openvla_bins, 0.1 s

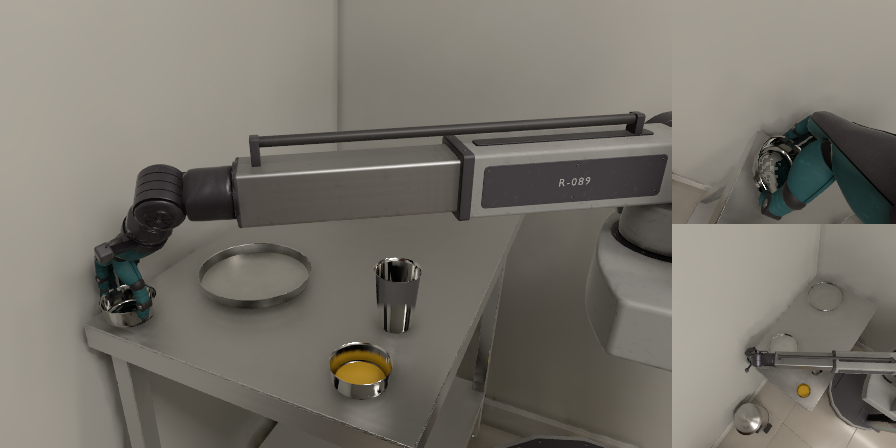R -334 121 861, -1 90 43, -81 -26 53, 76, tips 15 3 122, 22 94 122, 4 93 123, -13 90 120, -28 89 104. Camera 519, 0 -90 -44

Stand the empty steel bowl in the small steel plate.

129 121 125 128 128 128 167 128 128 128 128 128 128 128 128 128 128 128 128 128 128 128
